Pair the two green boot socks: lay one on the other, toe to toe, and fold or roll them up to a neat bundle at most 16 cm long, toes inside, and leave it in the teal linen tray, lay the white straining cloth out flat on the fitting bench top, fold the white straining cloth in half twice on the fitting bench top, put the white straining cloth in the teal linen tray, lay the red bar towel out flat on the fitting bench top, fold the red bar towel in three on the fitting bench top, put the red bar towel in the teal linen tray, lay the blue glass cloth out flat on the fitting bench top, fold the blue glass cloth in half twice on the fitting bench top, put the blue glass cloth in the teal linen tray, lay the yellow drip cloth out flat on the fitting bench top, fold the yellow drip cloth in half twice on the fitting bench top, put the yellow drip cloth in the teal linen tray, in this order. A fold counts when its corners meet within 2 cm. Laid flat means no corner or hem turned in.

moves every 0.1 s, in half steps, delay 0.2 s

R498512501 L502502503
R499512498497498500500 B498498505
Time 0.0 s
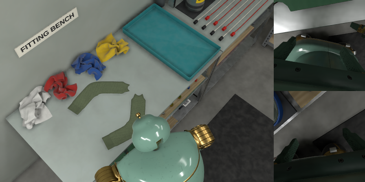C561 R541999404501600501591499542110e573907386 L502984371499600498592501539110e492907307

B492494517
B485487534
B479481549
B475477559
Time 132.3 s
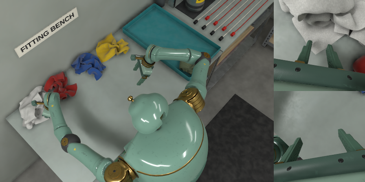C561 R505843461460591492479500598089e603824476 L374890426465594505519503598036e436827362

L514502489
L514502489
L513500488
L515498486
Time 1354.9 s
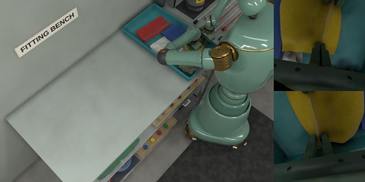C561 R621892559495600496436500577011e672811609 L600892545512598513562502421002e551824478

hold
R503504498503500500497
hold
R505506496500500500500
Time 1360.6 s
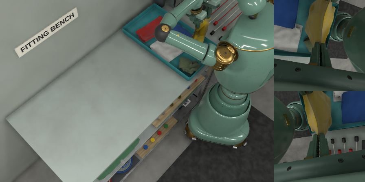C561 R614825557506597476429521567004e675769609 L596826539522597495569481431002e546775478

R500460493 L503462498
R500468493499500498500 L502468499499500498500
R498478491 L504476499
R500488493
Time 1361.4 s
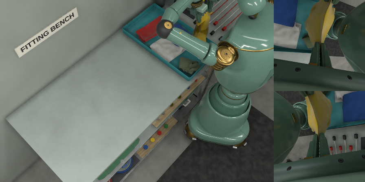C561 R613813557508596475429524567004e675761606 L596815540524597493569478431002e548767477

hold
hold
hold
hold
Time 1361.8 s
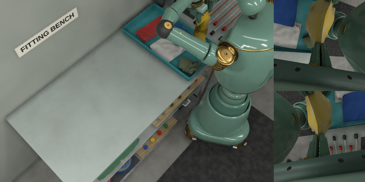C561 R613813557508596475429524567004e675761606 L596815540524597493569478431002e548767477

hold
hold
hold
hold
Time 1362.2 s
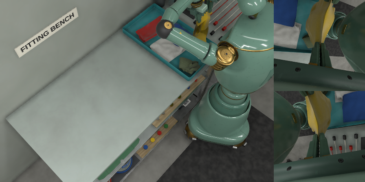C561 R613813557508596475429524567004e675761606 L596815540524597493569478431002e548767477

hold
L506496498
R502490493e474520499 L506484498e503514520
R504476492e478508497 L506470498e508498517
R504460492e480494493 L506458498e512482516
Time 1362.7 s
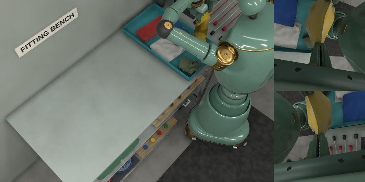C561 R613813557508596475429524567004e675761606 L596815539524597493569478431002e548767477

R502454493e478490491 L508454497e512478516
R501454494e478488491 L506454498e512478516
R501462494e477490492 L504462499e512484519
R501462494e477488492 L506460501e510484520
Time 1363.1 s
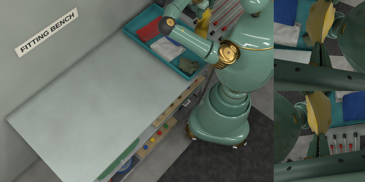C561 R614806556508596475429524567004e676756605 L596807539524597493569478431002e550759475

R501458494e477484490 L506456501e511480522
R501456494e476484491 L506458498e511482522
R501458492e474484489 L508460497e511482522
R501460492e473486490 L506462498e511482522
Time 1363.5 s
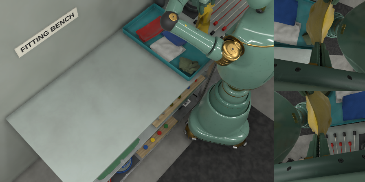C561 R614797557508596475429524567004e677747603 L596798540524597493569478431002e552750474

R502462493e473488490 L506462498500502500500e511484524
R502468493500498500500e471492492 L508468497e509490526
R502484493e470504493 L508482497e506502528
hold
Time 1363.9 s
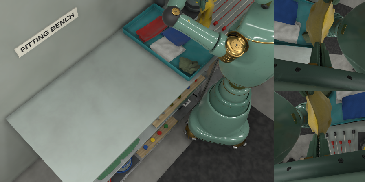C561 R614788556508596474430524567004e678739602 L596789539524597493569478431002e554741473

hold
hold
hold
hold
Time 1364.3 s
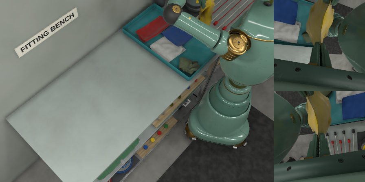C561 R613786557509596474429524567004e678737602 L596787540524597493569478431002e554738473

hold
B500501500
B500506500
B500514500
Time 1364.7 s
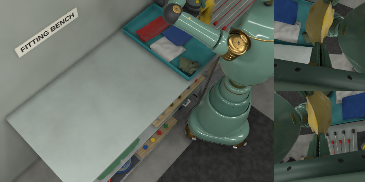C561 R613786556508596474429524567004e678737602 L596787540524597493569478431002e554738473

B500522500
B500529500
B500535500
B500541499
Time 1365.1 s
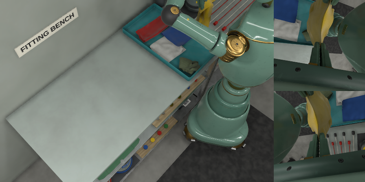C561 R610786553508596474429524567004e675737598 L593787536524597493569478431002e551738469

B500547499
B500551500
B500555500
B500558499
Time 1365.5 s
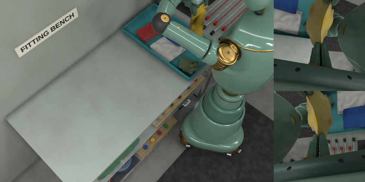C561 R598786540508596474429524567004e663737585 L581787524524597493569478431002e539738457

B500561499
B500563500
B500563500
B500563499
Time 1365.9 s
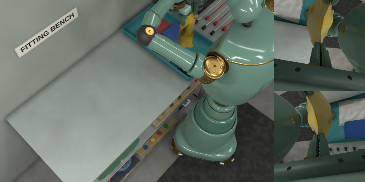C561 R581786522508596474430524567004e646737567 L564787506524597493569478431002e522738439

B500561499
B500559499
B500556499
B500552499
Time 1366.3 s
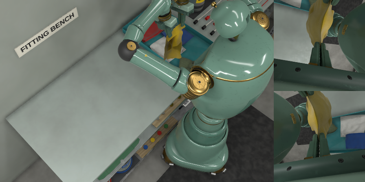C561 R562786503508596474430524567004e628737547 L545787486524597493568478431002e503738419

B500547499
B500542499
B500535499
B500529499
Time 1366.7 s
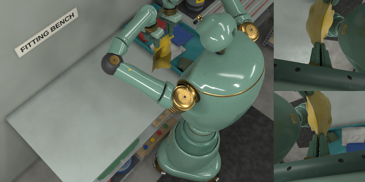C561 R547786486508596475430524567004e612737531 L529787469524597493568478430002e488738403

B500522499
B500515500
B500507500
hold
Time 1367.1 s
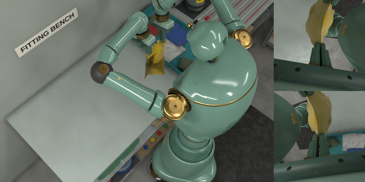C561 R538786477508596475430524567004e604737522 L520787460524597493568478430002e479738394

hold
hold
hold
hold
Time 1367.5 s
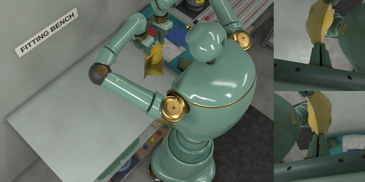C561 R537786476508596474430524567004e602737520 L520787459524597493568478430002e477738393

hold
hold
hold
hold
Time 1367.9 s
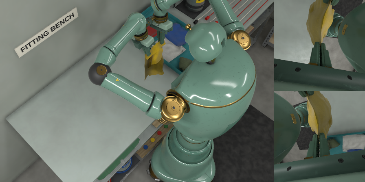C561 R537786476508596474430524567004e602737520 L519787459524597493568478430002e478738393

hold
hold
hold
hold
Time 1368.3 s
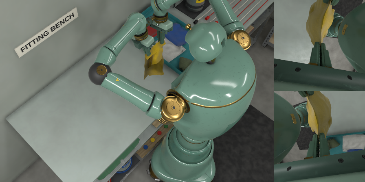C561 R537786476508596474430524567004e602737520 L519787459524597493568478430002e478738393

hold
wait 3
R509510488 L511510492
R512522486499498498500 L516522488499502498500
R515536484 L520534487498500497500
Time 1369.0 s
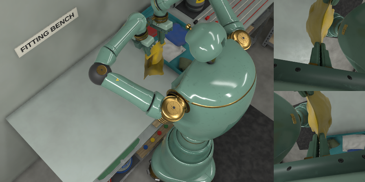C561 R537786476508596474430524567004e602737520 L520787459524597493568478430002e478738393

R517546480496498498500 L522542483498500497500
R520552477496500498500 L523548480498500497500
R524552475496500498500 L520550477498500497500
R524554475496500495500 L522554476498500497500
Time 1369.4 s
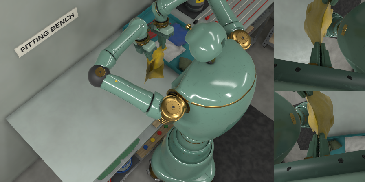C561 R539795473510596472430526566004e602741522 L522795456526596491568475431002e476742393

R523556478496500495500 L523558478496500495500
R519560476495500496500 L521560482495500496500
R517562472495500496500 L521560482495500496500
R517562470495500494500 L523558478494500495500
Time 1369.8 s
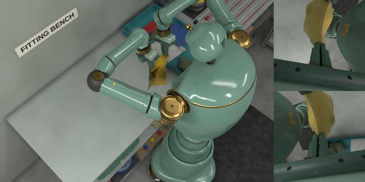C561 R544806469512594470431530566004e602749524 L526807452529595489567471432002e474750392

R519562468495500494500 L525556476494500492500
R518556471494500495500 L522552479495498494500
R518546477494500495500 L520544483495498496500
R515534484 L518534487495500496500
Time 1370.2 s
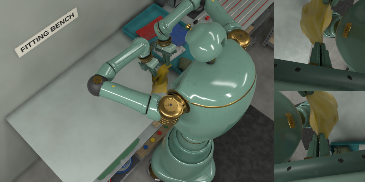C561 R547820464517592465432536564004e600759525 L530819447534593484566465433002e473760393

R510526487498500497500 L516528488
L510518493
R501506494
hold
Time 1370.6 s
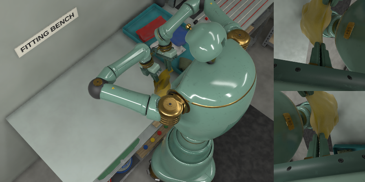C561 R550826461520590462433541563004e599765525 L532826445536591482565461434002e473766392

hold
hold
R498508497503500500500 L500510500
R493518500504500502500 L494520502
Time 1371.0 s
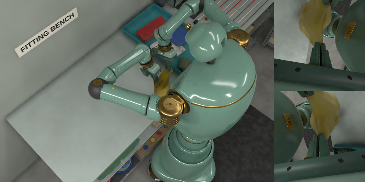C561 R550826461520590462433541563004e599766525 L532826445536592482565462434002e472766392

R488528504 L486532505502500503500
R482534506505502504500 L480540510504500505500
R477540510506502505500 L477544512504500505500
R474544512506500505500 L475546514504500505500
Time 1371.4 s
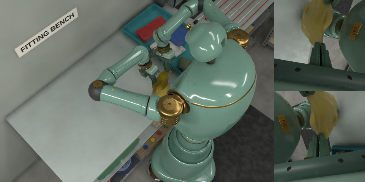C561 R547830462519591463433539563004e598768524 L529831446535592483565463434002e472769392

R471544512506500505500 L474546515505500506500
R470546510506500505500 L472546513
R470544513505500504500 L471544514504500505500
R471542514505500504500 L469544516505500506500
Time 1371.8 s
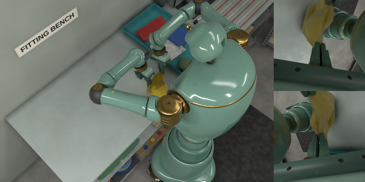C561 R541839465516593467432534565004e596773523 L523840450533593485566466433002e473774391

R470538517505500506500 L468542517505502506500
R472534519505498506500 L470542517504502505500
R470534517504498505500 L474540519504502505500
R471536514504498505500 L474538519506504505500
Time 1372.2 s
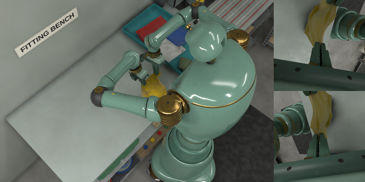C561 R534848470513594469431531565004e593778520 L515849454530594487567469432002e473779390

R471538512504498505500 L478536517506504505500
R471538512505496506500 L479534516
R473536508505496506500 L485534516505504504500
R472534503505496506500 L488534517508506507500
